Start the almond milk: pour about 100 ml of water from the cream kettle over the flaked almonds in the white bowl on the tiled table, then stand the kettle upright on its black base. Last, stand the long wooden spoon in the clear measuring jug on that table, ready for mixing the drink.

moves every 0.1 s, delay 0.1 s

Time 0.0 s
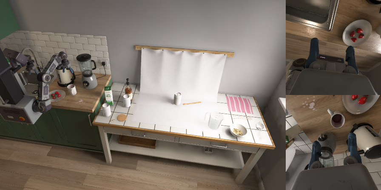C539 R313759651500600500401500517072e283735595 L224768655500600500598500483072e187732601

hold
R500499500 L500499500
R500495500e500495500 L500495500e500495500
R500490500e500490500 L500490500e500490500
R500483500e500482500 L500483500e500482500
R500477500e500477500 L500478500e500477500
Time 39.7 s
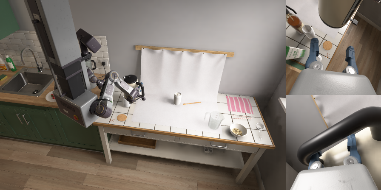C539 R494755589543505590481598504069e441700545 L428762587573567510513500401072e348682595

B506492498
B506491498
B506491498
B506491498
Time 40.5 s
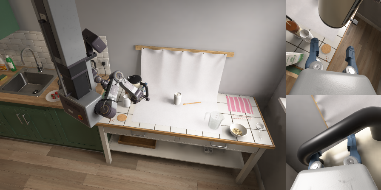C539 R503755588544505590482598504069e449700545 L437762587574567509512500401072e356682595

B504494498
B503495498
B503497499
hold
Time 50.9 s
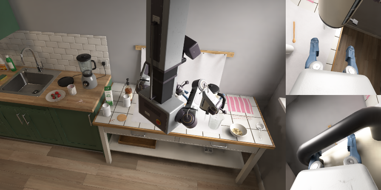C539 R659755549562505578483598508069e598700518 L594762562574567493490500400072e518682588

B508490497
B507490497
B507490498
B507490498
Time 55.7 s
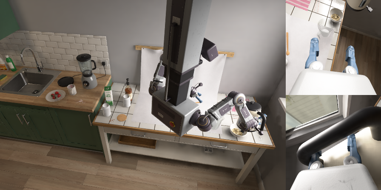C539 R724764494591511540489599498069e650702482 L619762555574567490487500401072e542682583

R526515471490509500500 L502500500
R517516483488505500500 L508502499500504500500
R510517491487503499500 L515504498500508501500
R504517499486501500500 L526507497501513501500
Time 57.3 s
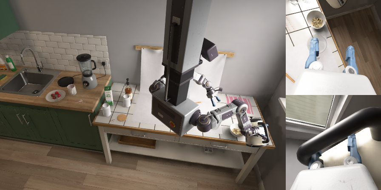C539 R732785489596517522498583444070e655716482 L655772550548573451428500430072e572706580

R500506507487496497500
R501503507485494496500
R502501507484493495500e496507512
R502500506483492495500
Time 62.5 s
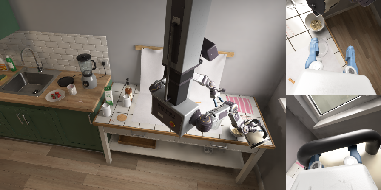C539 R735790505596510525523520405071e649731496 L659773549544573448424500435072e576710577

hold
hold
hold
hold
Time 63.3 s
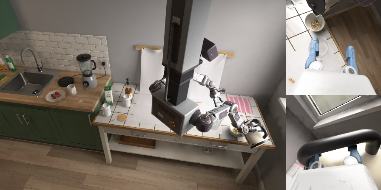C539 R735790505596510525523520405071e649731496 L659773549544573448424500435072e576710577

hold
hold
hold
hold
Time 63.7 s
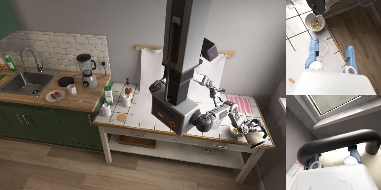C539 R735790505596510525523520405071e649731496 L659773549544573448424500435072e576710577

hold
hold
hold
hold
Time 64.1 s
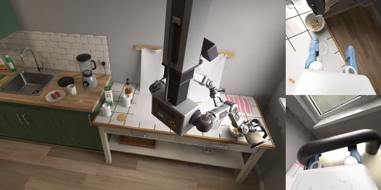C539 R735790505596510525523520405071e649731496 L659773549544573448424500435072e576710577

hold
hold
hold
hold
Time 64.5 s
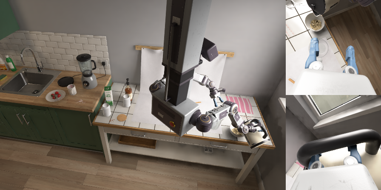C539 R735790505596510525523520405071e649731496 L659773549544573448424500435072e576710577

hold
hold
hold
hold
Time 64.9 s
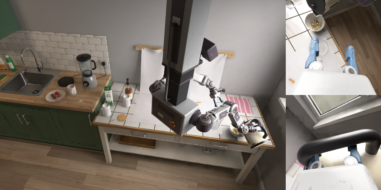C539 R735790505596510525523520405071e649731496 L659773549544573448424500435072e576710577

hold
hold
hold
hold
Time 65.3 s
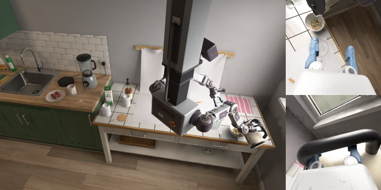C539 R735790505596510525523520405071e649731496 L659773549544573448424500435072e576710577

hold
hold
hold
hold
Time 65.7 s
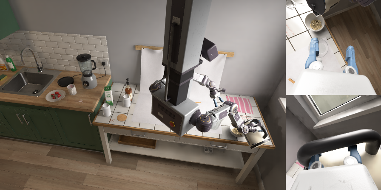C539 R735790505596510525523520405071e649731496 L659773549544573448424500435072e576710577

hold
hold
hold
hold
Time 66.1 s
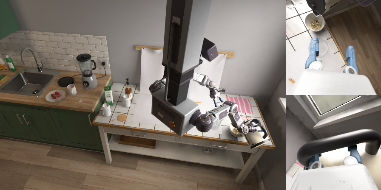C539 R735790505596510525523520405071e649731496 L659773549544573448424500435072e576710577

hold
hold
hold
hold
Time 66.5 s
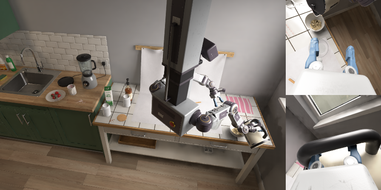C539 R735790505596510525523520405071e649731496 L659773549544573448424500435072e576710577

hold
hold
hold
hold
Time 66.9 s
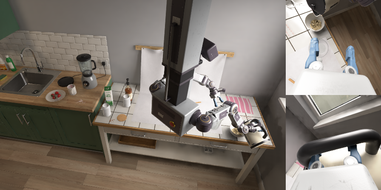C539 R735790505596510525523520405071e649731496 L659773549544573448424500435072e576710577

hold
hold
hold
hold
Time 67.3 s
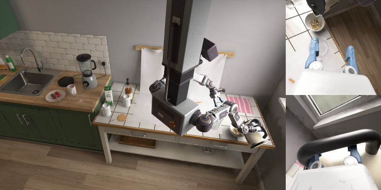C539 R735790505596510525523520405071e649731496 L659773549544573448424500435072e576710577

hold
hold
hold
hold
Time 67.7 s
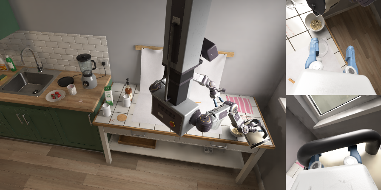C539 R735790505596510525523520405071e649731496 L659773549544573448424500435072e576710577

hold
hold
hold
hold
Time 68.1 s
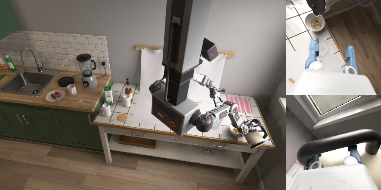C539 R735790505596510525523520405071e649731496 L659773549544573448424500435072e576710577

hold
hold
hold
hold
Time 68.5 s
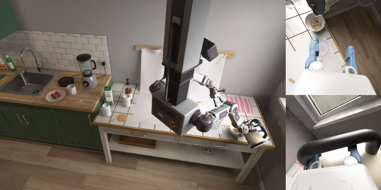C539 R735790505596510525523520405071e649731496 L659773549544573448424500435072e576710577

hold
hold
hold
hold
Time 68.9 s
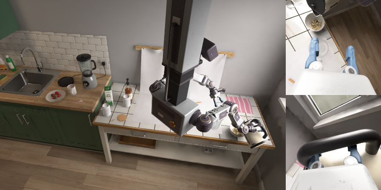C539 R735790505596510525523520405071e649731496 L659773549544573448424500435072e576710577

hold
hold
hold
hold
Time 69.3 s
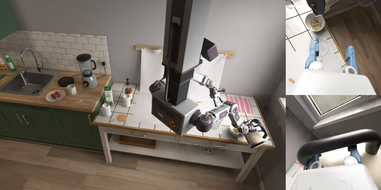C539 R735790505596510525523520405071e649731496 L659773549544573448424500435072e576710577

hold
hold
hold
hold
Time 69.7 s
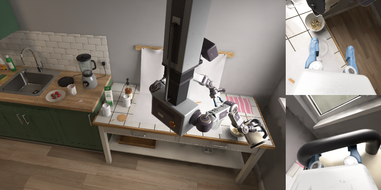C539 R735790505596510525523520405071e649731496 L659773549544573448424500435072e576710577

hold
hold
hold
hold
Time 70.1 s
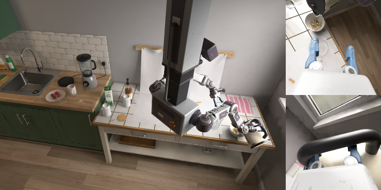C539 R735790505596510525523520405071e649731496 L659773549544573448424500435072e576710577

hold
hold
hold
hold
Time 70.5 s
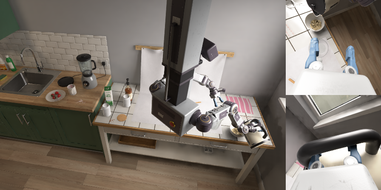C539 R735790505596510525523520405071e649731496 L659773549544573448424500435072e576710577

hold
hold
hold
hold
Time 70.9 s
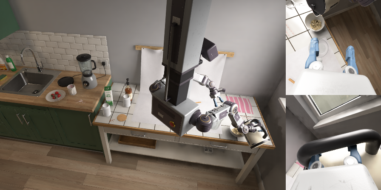C539 R735790505596510525523520405071e649731496 L659773549544573448424500435072e576710577

hold
hold
hold
hold
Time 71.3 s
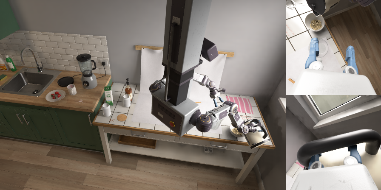C539 R735790505596510525523520405071e649731496 L659773549544573448424500435072e576710577

hold
hold
hold
hold
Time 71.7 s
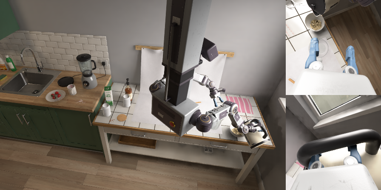C539 R735790505596510525523520405071e649731496 L659773549544573448424500435072e576710577

hold
hold
hold
hold
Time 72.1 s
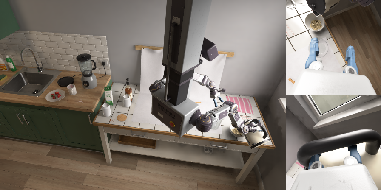C539 R735790505596510525523520405071e649731496 L659773549544573448424500435072e576710577

hold
hold
hold
hold
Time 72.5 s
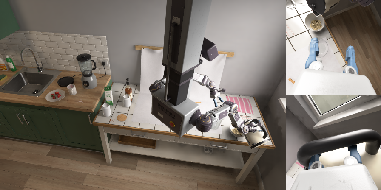C539 R735790505596510525523520405071e649731496 L659773549544573448424500435072e576710577

hold
hold
hold
hold
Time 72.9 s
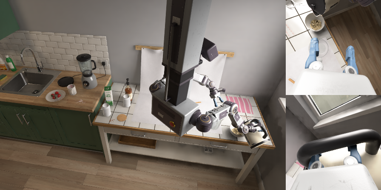C539 R735790505596510525523520405071e649731496 L659773549544573448424500435072e576710577

hold
hold
hold
hold
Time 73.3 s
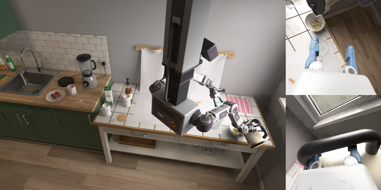C539 R735790505596510525523520405071e649731496 L659773549544573448424500435072e576710577

hold
hold
hold
hold
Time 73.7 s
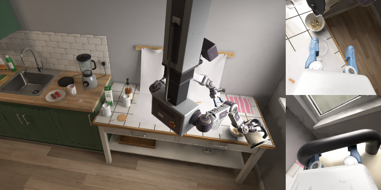C539 R735790505596510525523520405071e649731496 L659773549544573448424500435072e576710577

hold
R501497501
R500496502498500500500
R500496503497500500500
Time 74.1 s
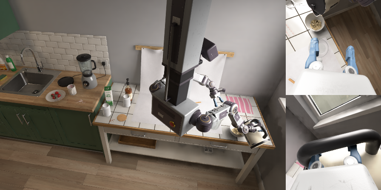C539 R735790505596510525523520405071e649731496 L659773549544573448424500435072e576710577

R500496503
R500496503497500500500
R500496502497500500500
R500496502
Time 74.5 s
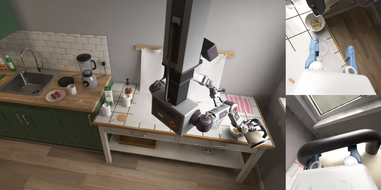C539 R734789506596510525523517404071e649731497 L659773549544573448424500435072e576710577

hold
hold
hold
hold
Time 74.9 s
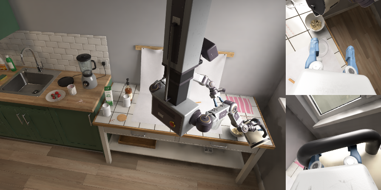C539 R734789506596510525523517404071e649731497 L659773549544573448424500435072e576710577

hold
hold
hold
hold
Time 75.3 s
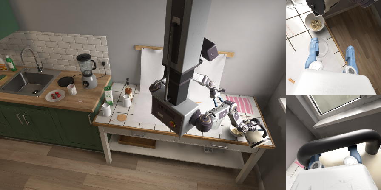C539 R734789506596510525523517404071e649731497 L659773549544573448424500435072e576710577

hold
hold
hold
hold
